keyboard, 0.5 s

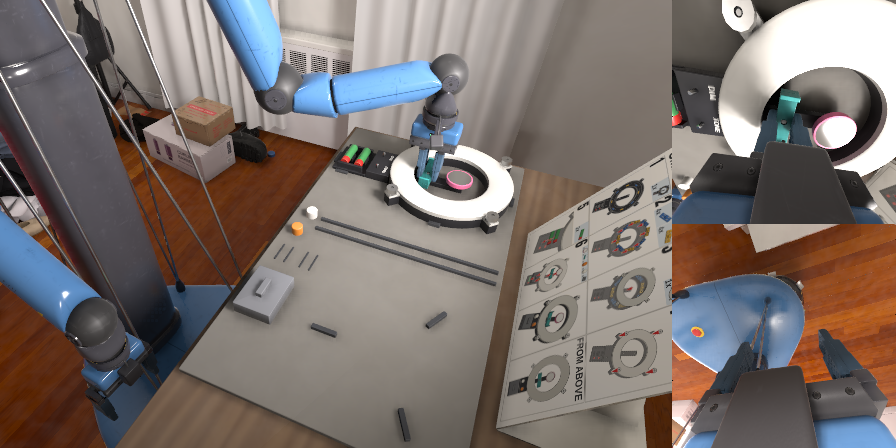R -369 839 416, 0 100 0, -47 0 -88, 94. L 218 596 803, 0 100 0, 92 0 -40, 21. Base. Camera 1393, 2 69 73, 100 -3 0

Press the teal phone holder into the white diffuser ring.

L> f2 z15
